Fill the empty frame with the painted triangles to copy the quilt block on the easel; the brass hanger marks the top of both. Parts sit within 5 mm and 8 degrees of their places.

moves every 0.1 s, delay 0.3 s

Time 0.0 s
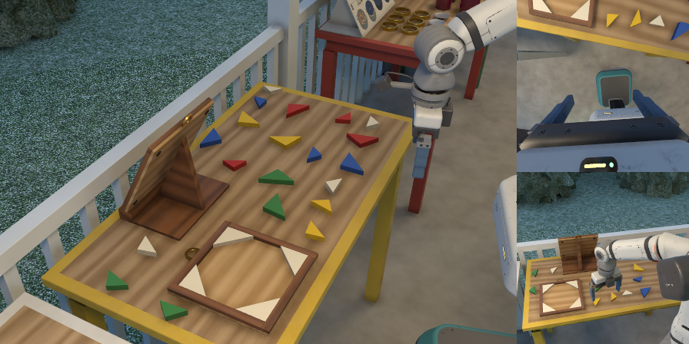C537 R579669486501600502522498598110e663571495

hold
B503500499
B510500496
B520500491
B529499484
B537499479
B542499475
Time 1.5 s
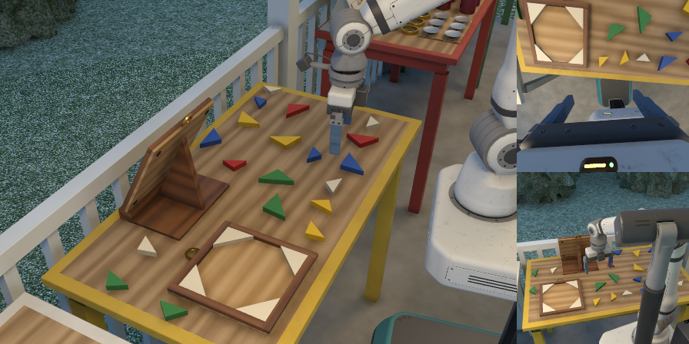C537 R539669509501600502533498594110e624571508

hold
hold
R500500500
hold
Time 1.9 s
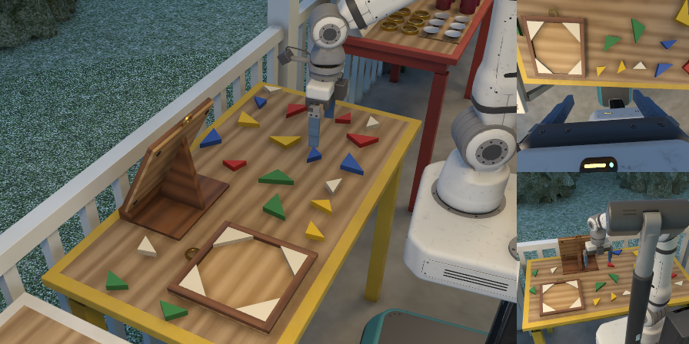C537 R534669513501600502535498594110e619571510

hold
hold
hold
R498499500500498500500 B500500500
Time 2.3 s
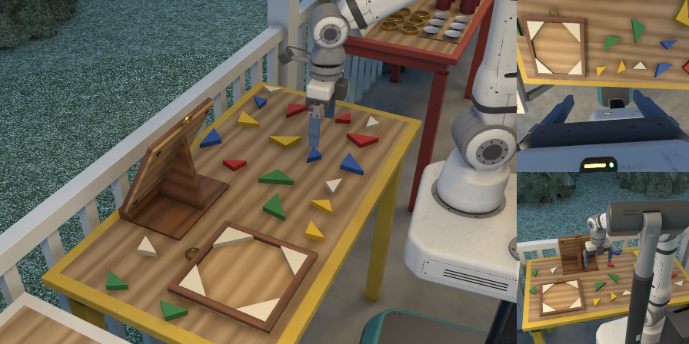C537 R534669513501600502535498594110e619571510

R496498501500496500500
R490497502500492500500
R485496504500488500500
R481495505500484500500
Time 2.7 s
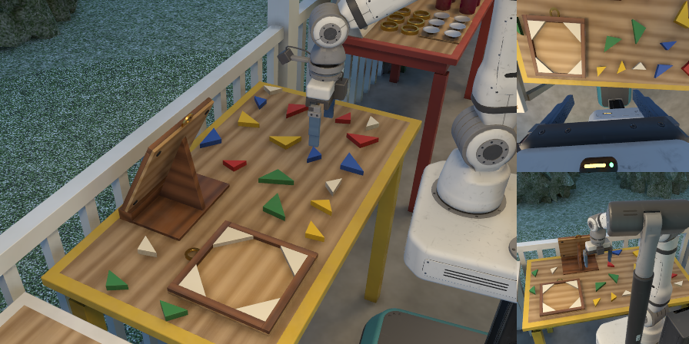C537 R533669513501600502533498594110e618571510

R479495505500482500500
R478495505500482500500
R478495505500482500500
R478495505500482500500
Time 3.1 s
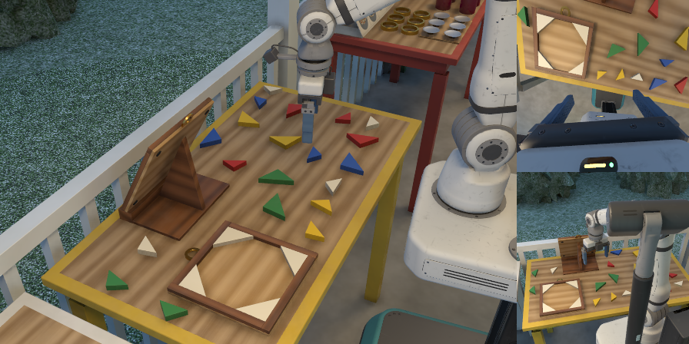C537 R525667515501600502511498599110e611572511

R478495505500482501500
R479496504500482501500
R480496504500482500500
R479496505500482500500
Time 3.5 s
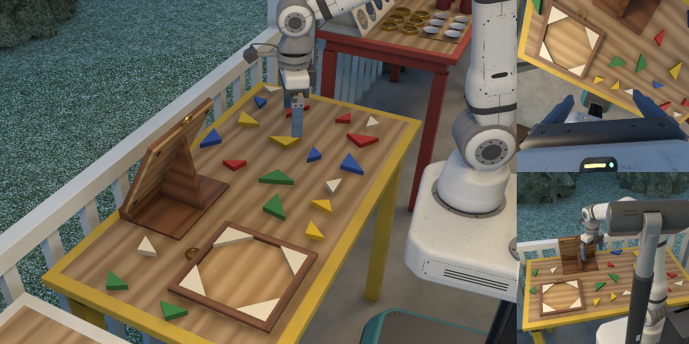C537 R515664517500600502483498599110e603573511

R478497506500482500500
R480497507500482500500
R481497507501482500500
R481497506501482501500
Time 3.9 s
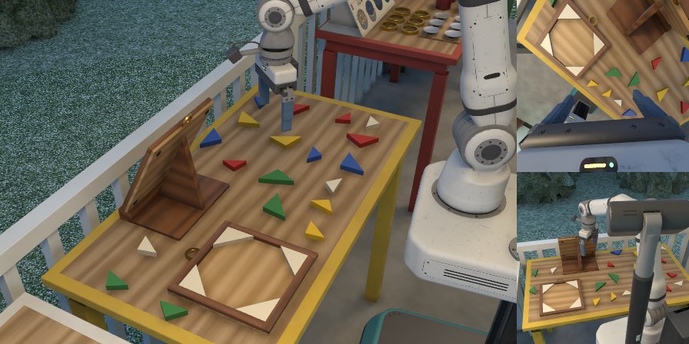C537 R506663519500600502457499590110e595575512

R480498505500482501500
R480497505500482500500
R479497505500482500500
R479498504500483500500
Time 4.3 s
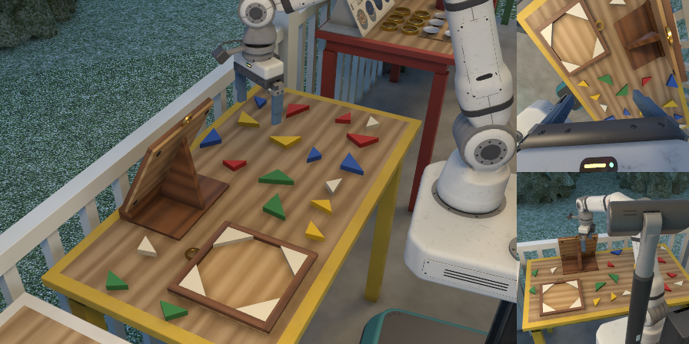C537 R497662522499600502434498575110e587577513

R480498504500483500500
R480499505500482500500
R480499505500482500500
R480498505500482501500
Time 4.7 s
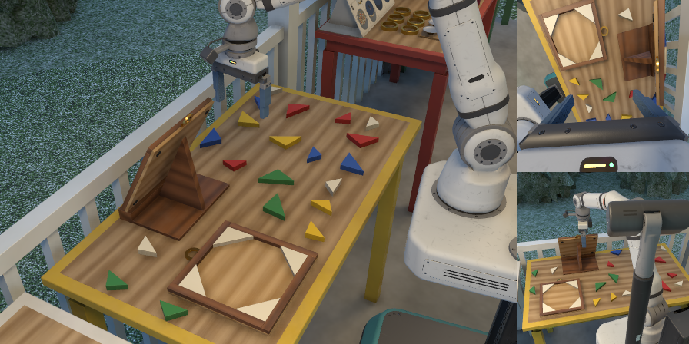C537 R488661524499600501416498555110e579581514

R481498505500482501500
R482500505500482500500
R480501505500482500500
R480500505500482500500
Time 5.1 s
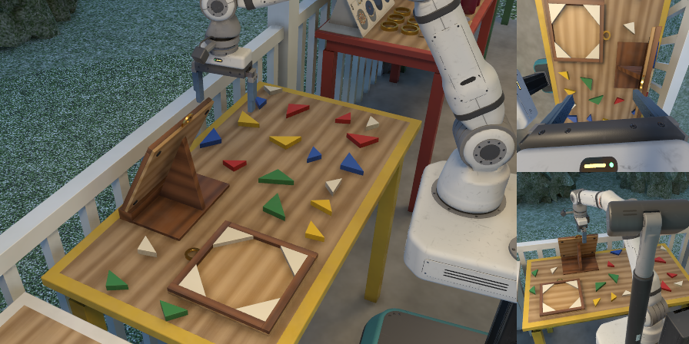C537 R479660526498600501405498530110e572584515

R481499505500482501500
R481499504500482501500
R479500504500482500500
R479500504500482500500
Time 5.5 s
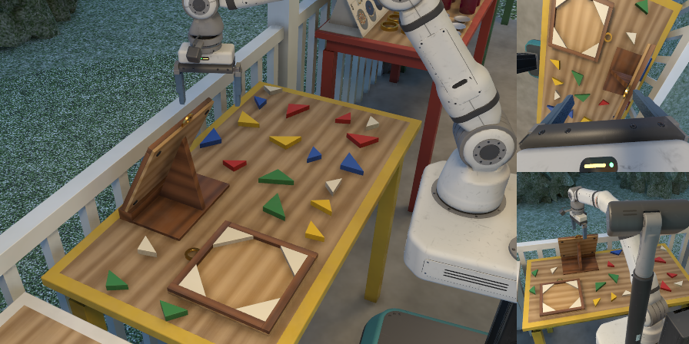C537 R471660528498600500400498503110e564590517

R481500504500482500500
R482499504500482500500
R480500504500482501500
R480501504500482501500
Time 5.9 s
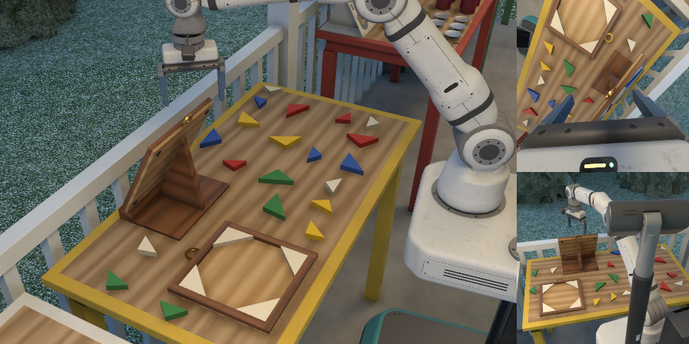C537 R462660529498600500403498475110e555596518

R481500504500482500500
R481500504500482500500
R481501505500483500500
R482501505500484500500
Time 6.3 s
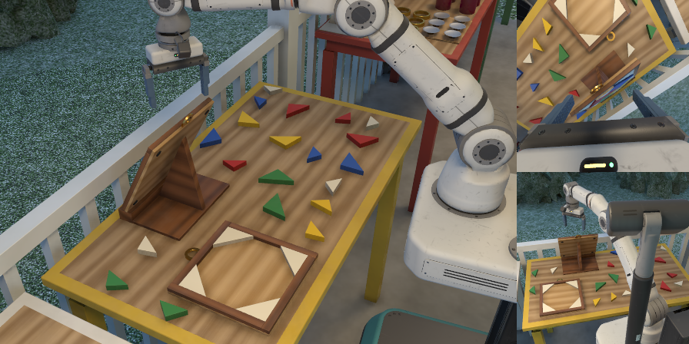C537 R454660531498600499414498450110e547605520

R484500504500486501500
R489500503500490501500
R494499502500494500500
hold
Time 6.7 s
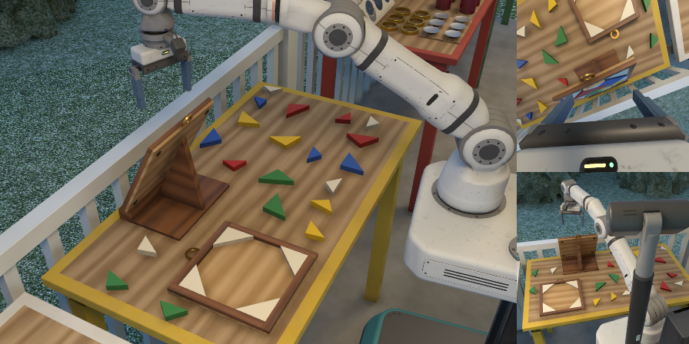C537 R447660532499600499427498432110e540614521

hold
hold
hold
R504500500500501500500
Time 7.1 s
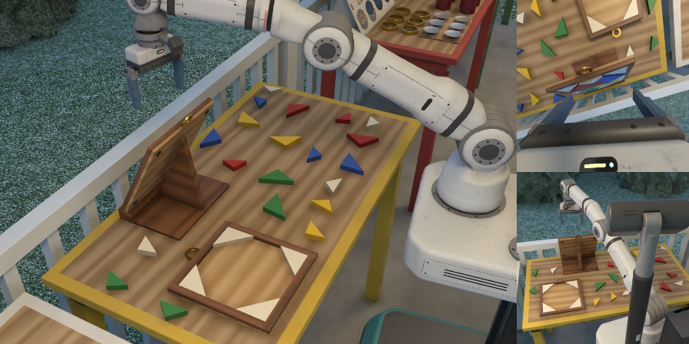C537 R445660533499600499432498426110e535621522

R510500499500502500497
R522499498500503500500
R533500496500504500497
R541501496500505500500
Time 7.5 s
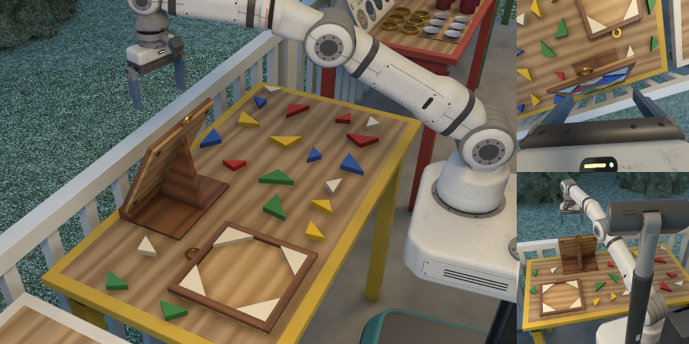C537 R446660533499600499431498428108e538616521

R545503497500505500497
R548504498500506500500
R549505498500507500495
R547511498500508500500
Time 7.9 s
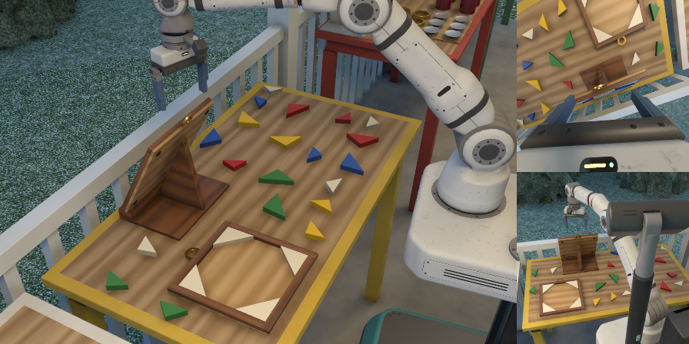C537 R463661531498600499426498432102e555596519

R542519497500509499493
R536527498500510499500
R531532500500511499493
R528537501500511500500
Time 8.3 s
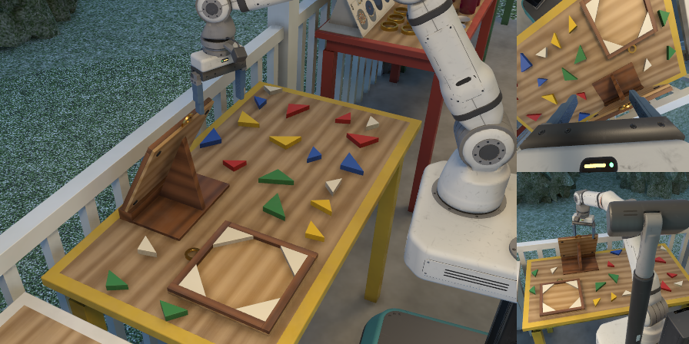C537 R483666530498600499419497442089e573584517

R525540502500512500493
R523540503500512499500
R521538504500512500494
R520540504500511500500
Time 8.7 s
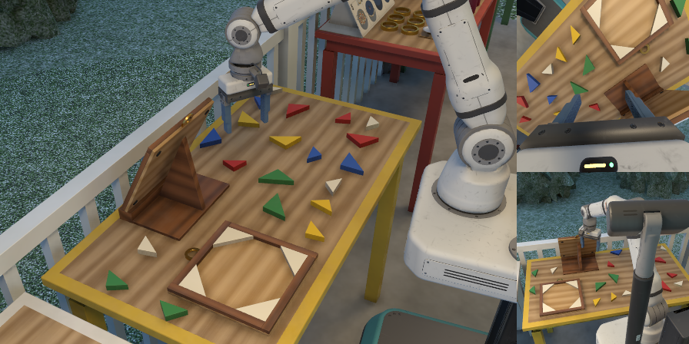C537 R495682531498600499410498457075e578581517

R520543502500510500497
R516545501500509500500
R513546501500508500500
R508547501500506500500
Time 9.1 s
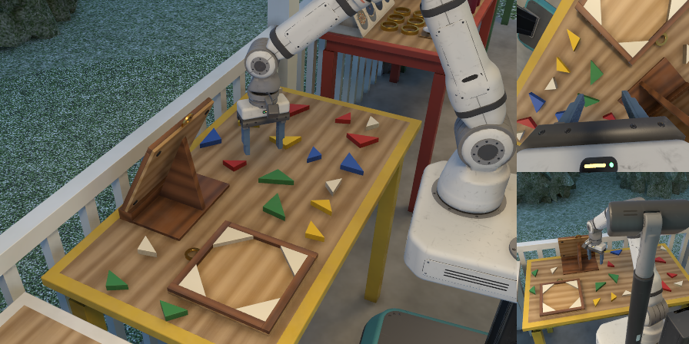C537 R504700532498600500404498472066e576582519

R503546501500504500500
R501541500500502500500
R500533499500502500500
R500523498
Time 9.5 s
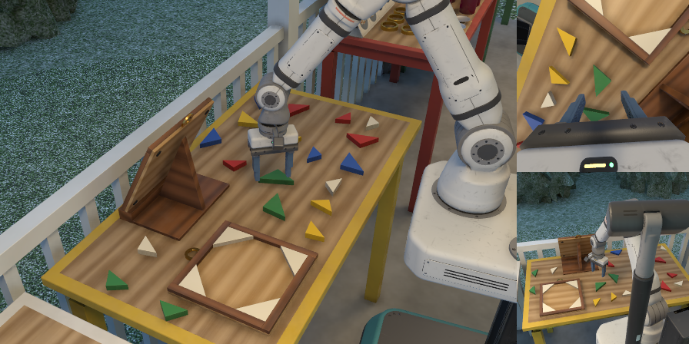C537 R507720533498600500402498481066e566588521

R500514499
R500506499
R500502500
hold
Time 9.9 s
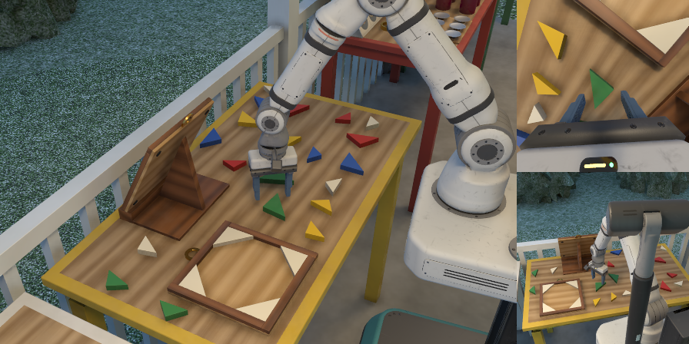C537 R507731532498600500401498483066e559594523

hold
R500500500500500500503
R500502500
R499504500500500500495
R499506499
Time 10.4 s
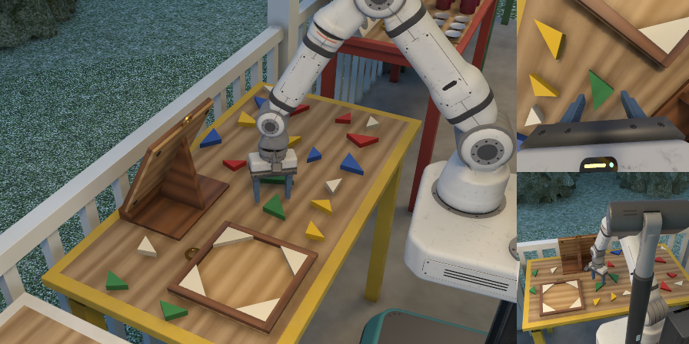C537 R507732532498600500401498483066e558594523

R500506499
R500506499
R500506500500500500497
R500506500
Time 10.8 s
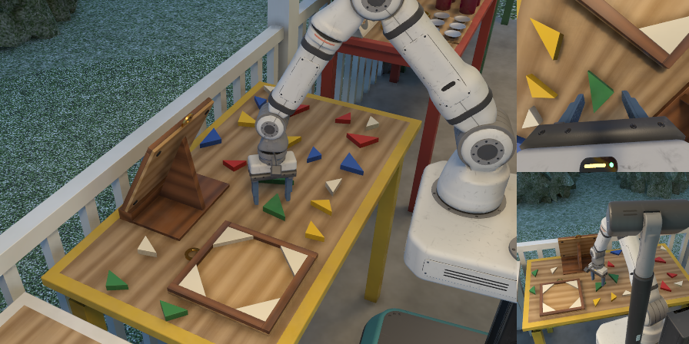C537 R507734532498600500401498483061e556596523

R500505501
R500505501
R499506501
R500506500
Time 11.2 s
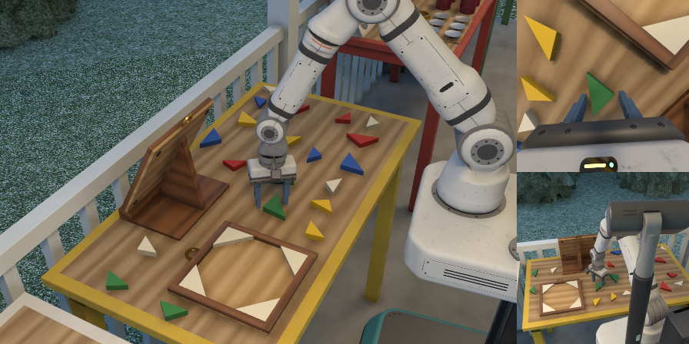C537 R507737532498600500401498483058e555597523

R500505500501501500503
hold
R500500500500500500500
R500500500
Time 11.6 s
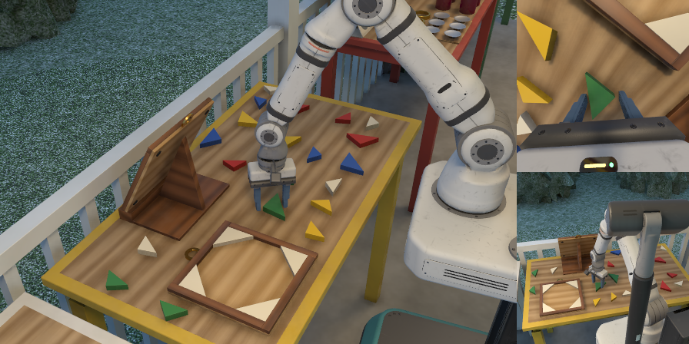C537 R507740532498600500401498484058e553599523

R500500500500500500483
hold
hold
hold
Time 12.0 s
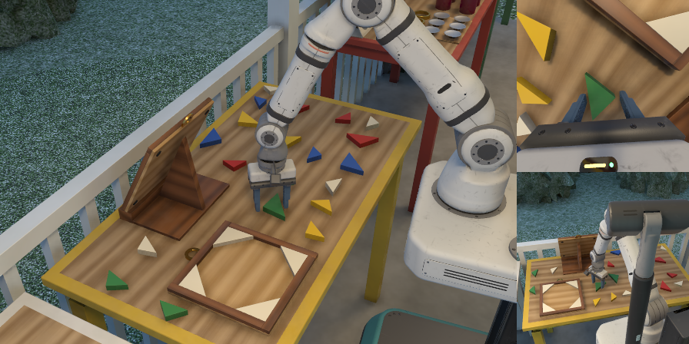C537 R507740532498600500401498484061e553599523

hold
hold
R500500500500500500496
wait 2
R500495500
R500488500
R500477499
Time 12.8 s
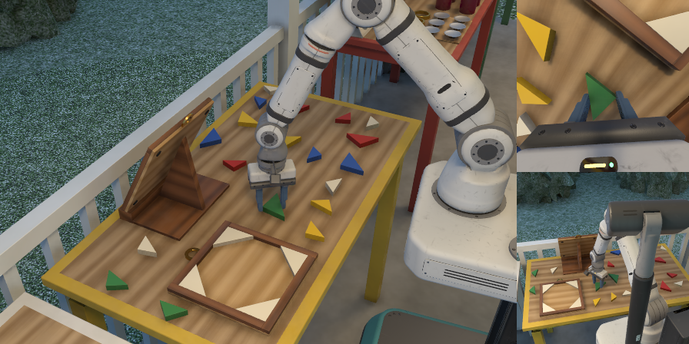C537 R507740532498600500401498484048e553599523

R499470496500501500500
R498474486500507500500
R497483476500514500500
R497492469500517500500
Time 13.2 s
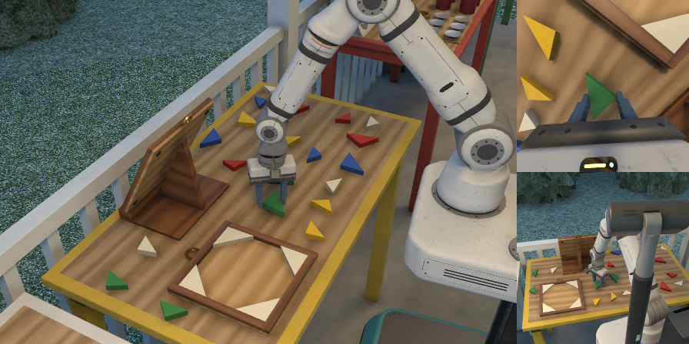C537 R507733532498600500401498484048e558594522

R497498467499518500500
R497501467499518500500
R496500468500518500500
R495499467500518500500
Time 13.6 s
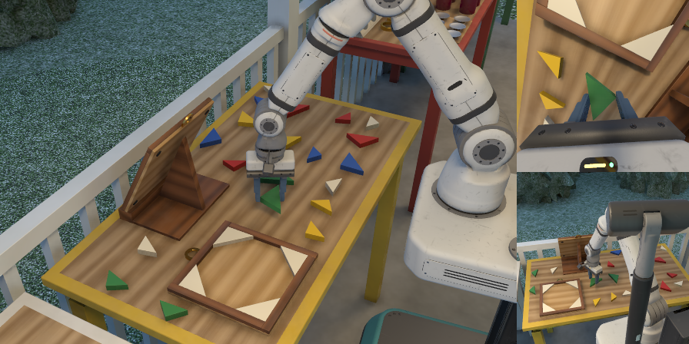C537 R505726521498600501400498504048e561591515

R495499467500518500500
R494500469499518500500
R494499470499518500500
R495499470500518500500
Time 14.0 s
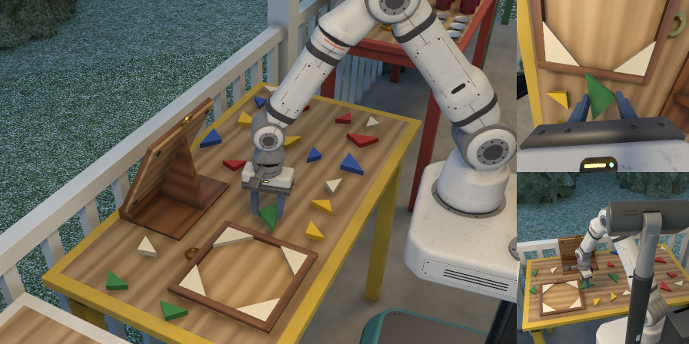C537 R503726507498600502405498531048e560592507

R497500468500518500500
R497500467500518500500
R496500467499517500500
R496500467499517500500
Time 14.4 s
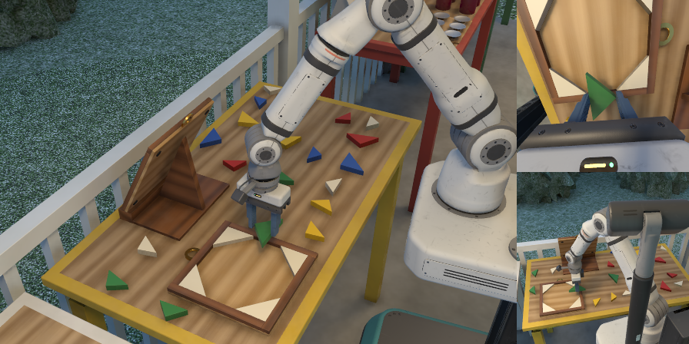C537 R501726494499600502417498556048e559594500

R495499466500518500500
R495498467500518500500
R493498469500518500500
R494500469499518500500
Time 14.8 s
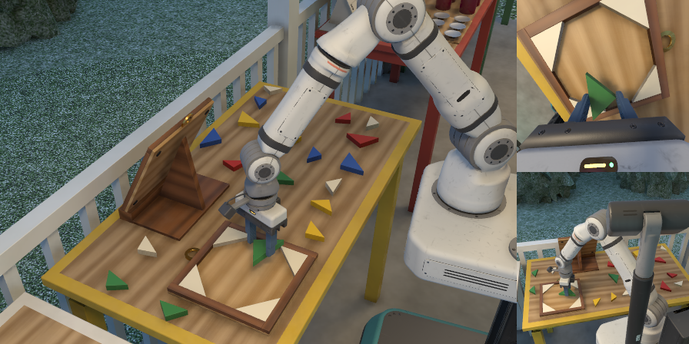C537 R499726480499600502435498576048e558596493

R495503469499517500500
R497508473500515500500
R498511478500512500500
R499512488500507501500
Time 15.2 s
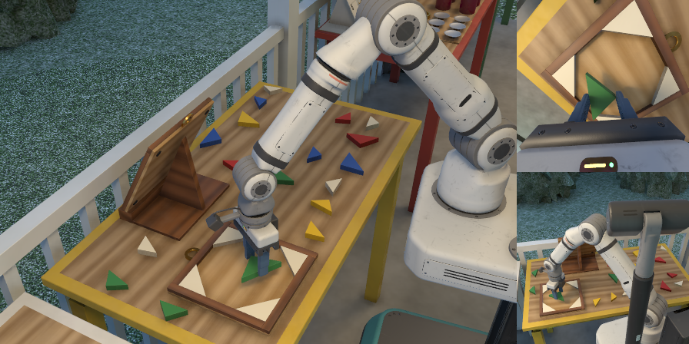C537 R497726466500600502458498591048e556599486

R499511496
R500507500
hold
hold
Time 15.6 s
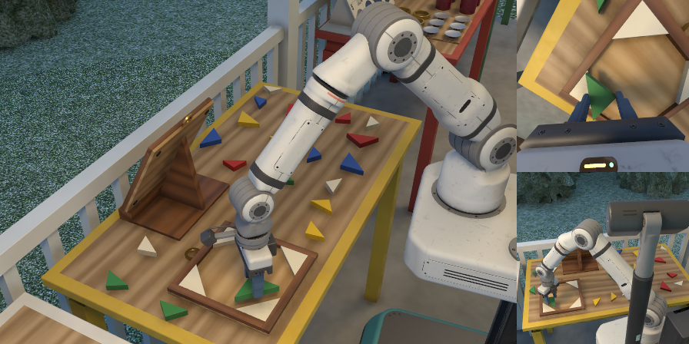C537 R496731459500600503472497596048e554603482

hold
hold
hold
R502500501
R503500502
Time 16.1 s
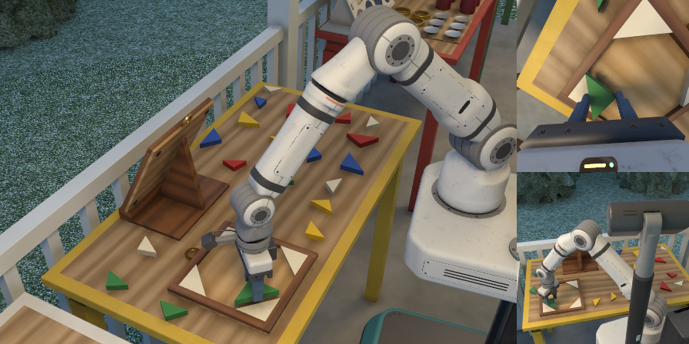C537 R496732459499600502471498596048e554603482

hold
R500501500
R500503500
R500505500
R500505501
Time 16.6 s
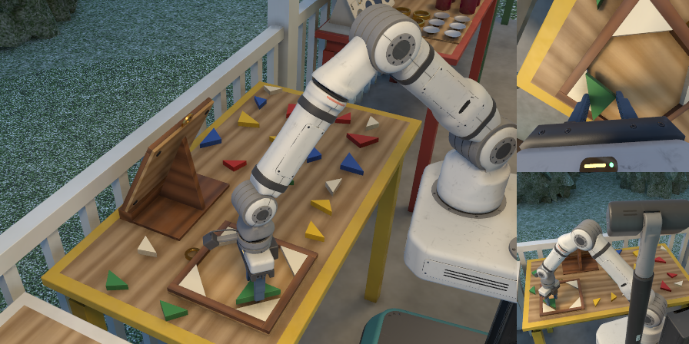C537 R497732459499600502471498596048e554603482

R500504501
R501504500
R501503500
R500502500
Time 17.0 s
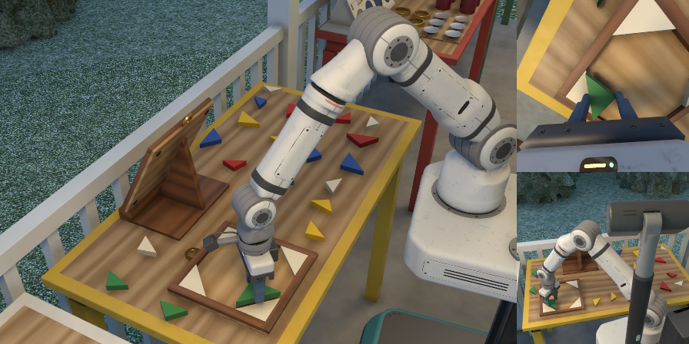C537 R497734459499600502471498596048e553604482

hold
hold
hold
hold
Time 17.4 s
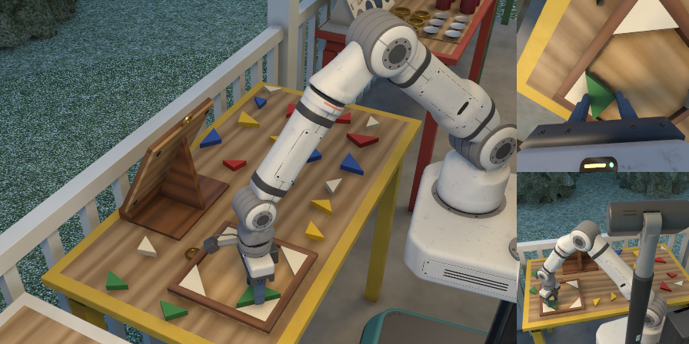C537 R497736459499600502471498596048e552604481

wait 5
R500500499500499500500
R499501499
R499501499
R499501499
hold
hold
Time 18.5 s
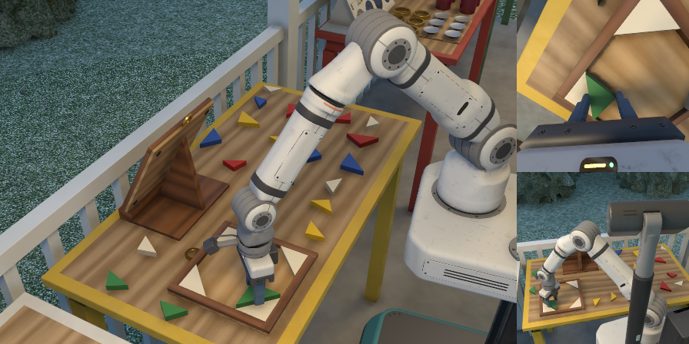C537 R497736459499600502470497596048e552605481

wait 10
R501500500
R502500500
hold
hold
